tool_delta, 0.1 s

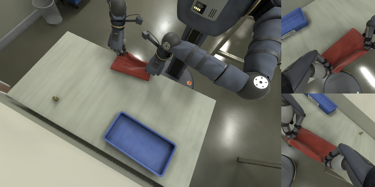R -64 607 476, 19 97 18, -36 24 -90, 0, tips 16 41 126, 24 49 125, 7 51 127, -10 43 56, -22 42 51. L 80 616 395, 4 86 51, 47 -46 75, 0, tips 15 -39 126, 23 -48 125, 8 -50 127, -10 -43 56, -22 -42 51. Camera 1536, 4 93 36, 100 -5 0

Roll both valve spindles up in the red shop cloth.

R499500509500500500500t501522493i498492497m498489494r500500500l501499501 L498495506510499502501t501481493i498508497m497510495r499500501l501500500
